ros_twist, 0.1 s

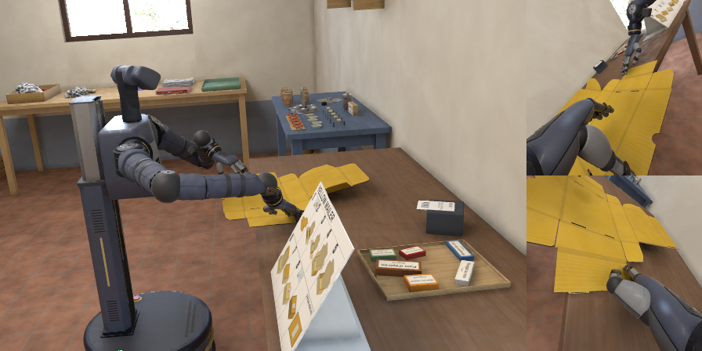R 554 -328 774, -2 -4 -100, 55 84 -4, 45, tips 53 88 74, 27 143 97, 5 153 103, -17 146 96, -40 123 85. L 402 29 838, 20 -16 -97, -77 59 -26, 96, tips 15 12 123, 21 -106 124, 4 -107 125, -13 -107 122, -28 -104 102. Base. Camera 444 -2010 1517, 4 95 -31, 100 -6 -6

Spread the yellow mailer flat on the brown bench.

right_twist: {linear: {x: -0.046, y: 0.009, z: 0.000}, angular: {x: 0.01, y: 0.00, z: -0.12}}
right_gripper: {position: 0.044}
right_thumb: {thumb_x: -0.003, thumb_y: 0.001, thumb_z: 0.011}
right_index: {index_x: 0.000, index_y: 0.000, index_z: 0.000}
right_middle: {middle_x: -0.003, middle_y: 0.004, middle_z: -0.009}
right_ring: {ring_x: 0.000, ring_y: 0.000, ring_z: 0.000}
right_little: {little_x: 0.000, little_y: 0.000, little_z: 0.000}
left_twist: {linear: {x: 0.000, y: 0.000, z: 0.000}, angular: {x: 0.00, y: 0.00, z: 0.00}}
left_gripper: {position: 0.096}
left_thumb: {thumb_x: 0.000, thumb_y: 0.000, thumb_z: 0.000}
left_index: {index_x: 0.000, index_y: 0.000, index_z: 0.000}
left_middle: {middle_x: 0.000, middle_y: 0.000, middle_z: 0.000}
left_ring: {ring_x: 0.000, ring_y: 0.000, ring_z: 0.000}
left_little: {little_x: 0.000, little_y: 0.000, little_z: 0.000}
cmd_vel: {linear: {x: 0.000, y: 0.000}, angular: {z: 0.00}}
